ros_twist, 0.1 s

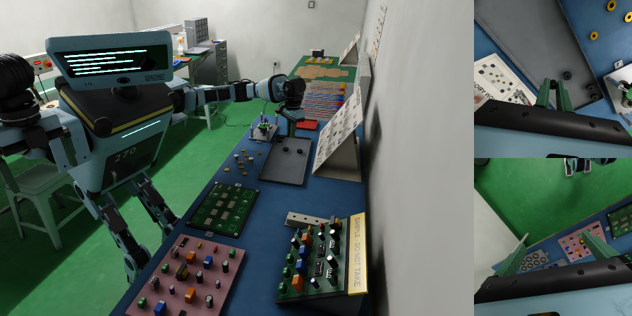R 378 -395 345, 0 0 -100, 0 100 0, 110. L 529 497 117, 0 0 -100, -88 48 0, 14. Base. Camera 1027 -575 682, -51 69 -51, 81 59 -2

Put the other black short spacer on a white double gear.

right_twist: {linear: {x: 0.000, y: 0.000, z: 0.000}, angular: {x: 0.00, y: 0.00, z: 0.00}}
right_gripper: {position: 0.110}
left_twist: {linear: {x: -0.196, y: 0.152, z: 0.001}, angular: {x: 0.01, y: -0.03, z: 0.32}}
left_gripper: {position: 0.000}
cmd_vel: {linear: {x: 0.000, y: 0.000}, angular: {z: 0.00}}
